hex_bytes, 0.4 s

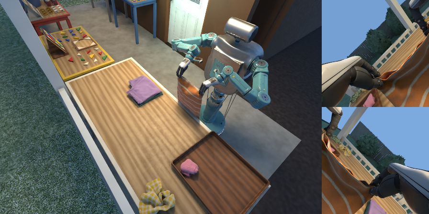R 181 846 1019, -24 94 -24, -65 -34 -67, 0, tips 14 39 125, 22 50 126, 3 50 126. L 321 844 834, -31 94 -17, 82 35 45, 0, tips 19 -39 126, 26 -51 126, 4 -47 126. Base. Camera 1970, 3 77 64, 100 -4 0

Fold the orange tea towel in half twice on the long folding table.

7BD9B497D70B7FE803FFF8008008008008008008008008007A665A97A8F58017FCFFF800800800800800800800800800800800800
